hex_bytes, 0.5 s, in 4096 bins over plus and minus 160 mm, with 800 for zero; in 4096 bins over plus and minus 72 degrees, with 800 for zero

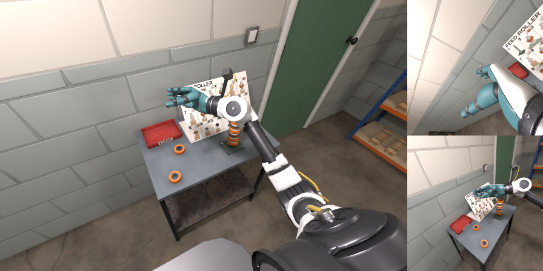R -110 338 488, -99 1 -13, -13 22 97, 96, tips 15 -12 123, 21 106 124, 4 106 125, -13 107 122, -28 104 102. Base. Head -26 46. Camera 753, 0 73 68, 100 0 0

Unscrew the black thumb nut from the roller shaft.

B2EB0A383789D86A8C000800800800800800800800800800800800800800800800800800800800800
